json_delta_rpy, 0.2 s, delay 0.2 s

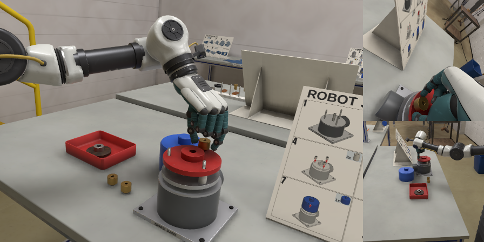R 568 -622 150, 0 0 -100, 0 -100 0, 18, tips 15 24 124, 15 70 126, 6 44 71, -10 40 63, -22 39 56. Base. Camera 80 -902 387, 77 54 -33, 60 -80 8

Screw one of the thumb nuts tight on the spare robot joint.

{"arm": {"position": {"x": -0.1, "y": -0.3, "z": 0.2}, "rotation": {"roll": -0.1, "pitch": 0.0, "yaw": 16.0}, "middle": {"middle_x": 0.1, "middle_y": -0.2, "middle_z": 1.6}, "ring": {"ring_x": 0.0, "ring_y": -0.2, "ring_z": 0.9}, "little": {"little_x": -0.1, "little_y": -0.3, "little_z": 1.1}}}
